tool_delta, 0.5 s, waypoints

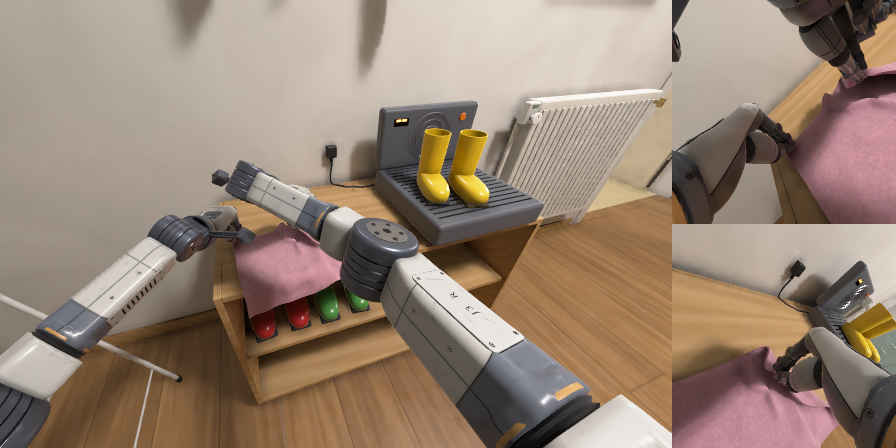R -98 376 528, 9 98 15, 45 -18 87, 0, tips 13 37 125, 24 48 125, 6 51 126, -10 40 60, -21 40 54. L -244 402 497, -1 92 39, 1 39 -92, 0, tips 14 -44 124, 24 -46 124, 6 -50 126, -10 -43 56, -22 -42 51. Head -19 36. Camera 430, 0 59 81, 100 0 0

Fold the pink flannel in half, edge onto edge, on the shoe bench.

R500501498t506534484i495484492m499484490r500502496l500501497 L500500500500500500500t505469484i495514493m498516490r500500500l500500500
